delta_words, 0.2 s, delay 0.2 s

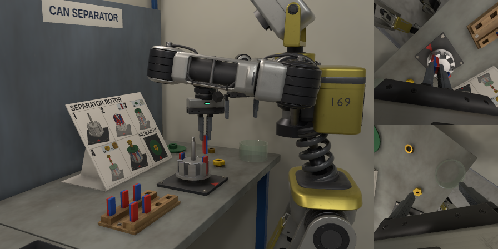R 215 247 1485, 0 100 0, 97 0 25, 110. L 57 261 1168, 0 100 -1, -99 0 -17, 11. Base. Camera 1248, 0 19 98, 100 0 0

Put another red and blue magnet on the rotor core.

R right 0 L right 4 down 22 away 43 ccw 7 close 11 B500500500
